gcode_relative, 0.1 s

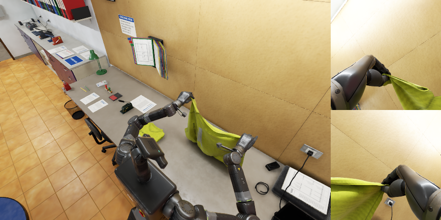R 618 -220 481, 78 0 -62, 62 0 78, 0, tips 16 39 125, 21 51 126, 5 47 126, -12 46 122, -28 88 110. L 623 219 566, 83 0 -56, -56 0 -83, 0, tips 12 -43 124, 22 -50 125, 3 -51 126, -12 -47 122, -27 -49 109. Base. Camera -173 -370 1359, 49 55 -68, 71 -70 -6

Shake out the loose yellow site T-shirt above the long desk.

T1 G91 G1 X-10.0 Y0.8 Z-14.9 A-0.3 B1.2 C0.0 S0.0
T2 G91 G1 X-11.9 Y-1.2 Z-9.8 A0.0 B0.6 C-0.5 S0.0
